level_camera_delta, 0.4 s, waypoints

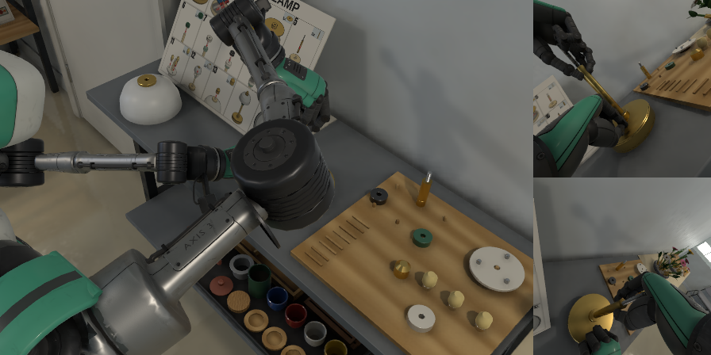R 67 609 745, 2 100 0, 98 -2 -19, 9, tips 15 35 124, 25 60 127, 6 57 125, -10 43 56, -22 42 51. L 29 748 728, 47 86 19, -79 51 -33, 0, tips 11 -53 119, 17 -57 127, 6 -44 69, -10 -42 61, -21 -40 56. Base. Camera 770, 1 71 71, 100 -1 0

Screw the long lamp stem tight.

R503503501498424501505t500497499i500503499m500502500r500500500l500500500 L501521504499499504501t504505503i501515495m500500500r500500499l500500500 B500500500
